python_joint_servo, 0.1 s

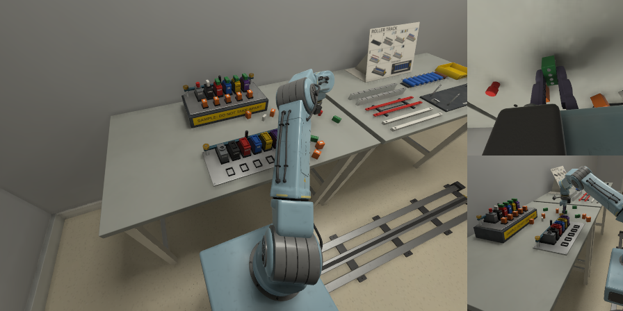R joints 25 61 -39 60 12 81 93, 562 -439 36, 0 -1 -100, -7 100 -1, 17. Torso joints 452. Base. Head -20 50. Camera 12 158 615, 60 -23 -77, -35 -94 0
arm.servo_j([0.430, 1.064, -0.672, 1.055, 0.214, 1.417, 1.618])
arm.gripper.move(0.017)
torso.move(0.452)
base.move(0.000, 0.000, 0.000)
head.move(-0.358, 0.872)

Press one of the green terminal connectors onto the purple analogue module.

arm.servo_j([0.396, 0.993, -0.692, 1.101, 0.180, 1.454, 1.620])
arm.gripper.move(0.000)
